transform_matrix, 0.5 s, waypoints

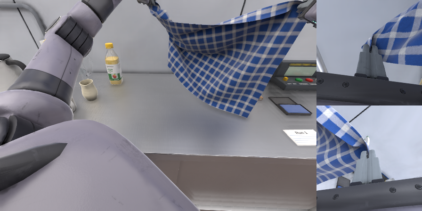R 677 116 413, 87 47 -16, 32 -28 91, 3. L 602 625 421, 74 54 -40, -47 -1 -88, 3. Head 47 38. Camera 117 63 422, 54 58 -61, 73 -68 0
right matrix: -0.380 0.317 0.869 0.677 0.838 -0.279 0.469 0.116 0.391 0.906 -0.159 0.413; gripper: 0.003
left matrix: 0.487 -0.466 0.739 0.602 -0.838 -0.013 0.545 0.625 -0.244 -0.885 -0.397 0.421; gripper: 0.003
head: 0.822 0.660

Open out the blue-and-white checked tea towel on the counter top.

right matrix: -0.443 0.173 0.880 0.704 0.838 -0.268 0.475 0.115 0.318 0.948 -0.027 0.446; gripper: 0.005
left matrix: 0.442 -0.439 0.782 0.608 -0.795 0.212 0.568 0.665 -0.415 -0.873 -0.255 0.444; gripper: 0.005
